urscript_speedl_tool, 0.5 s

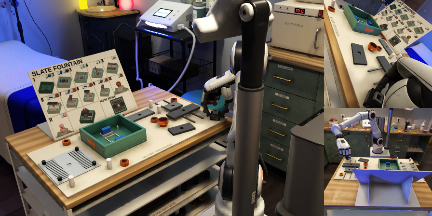R 195 704 1387, -3 100 1, -97 -3 23, 23, tips 21 35 176, 22 96 178, 9 62 104, -14 57 92, -30 56 84. Base. Camera 740, -2 43 90, 100 5 0

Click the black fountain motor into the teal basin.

speedl(in_tool([0.000, 0.000, -0.035, 0.00, 0.00, 0.00]), a=5)
rq_move(242)
set_thumb([0.002, 0.020, -0.005])
set_index([0.002, -0.019, -0.006])
set_middle([0.000, 0.000, -0.015])
set_ring([0.001, 0.001, -0.013])
set_little([0.001, 0.003, -0.011])
set_base([0.000, 0.000, 0.000])
